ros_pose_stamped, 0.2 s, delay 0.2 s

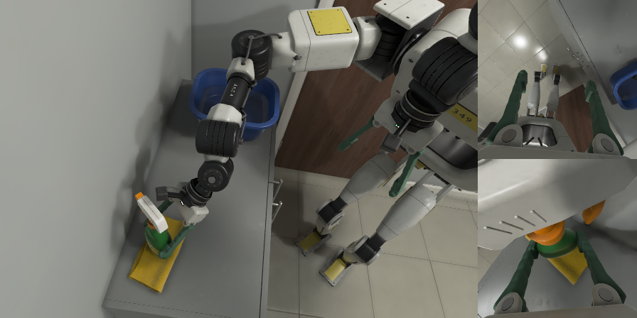R 831 -287 95, 64 -6 -77, -9 -100 0, 79. L 431 -57 373, 0 0 -100, 0 -100 0, 124. Camera 925 15 861, -45 -40 -80, -78 62 12
right_pose: {position: {x: 0.8312, y: -0.2869, z: 0.0948}, orientation: {x: 0.939, y: -0.043, z: 0.341, w: 0.017}}
right_gripper: {position: 0.0788}
left_pose: {position: {x: 0.4305, y: -0.0570, z: 0.3726}, orientation: {x: 1.000, y: 0.000, z: 0.000, w: 0.000}}
left_gripper: {position: 0.1240}

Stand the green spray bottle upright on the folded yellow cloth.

right_pose: {position: {x: 0.8304, y: -0.2859, z: 0.0816}, orientation: {x: 0.939, y: -0.043, z: 0.342, w: 0.016}}
right_gripper: {position: 0.0653}
left_pose: {position: {x: 0.4302, y: -0.0568, z: 0.3731}, orientation: {x: 1.000, y: 0.000, z: 0.000, w: 0.000}}
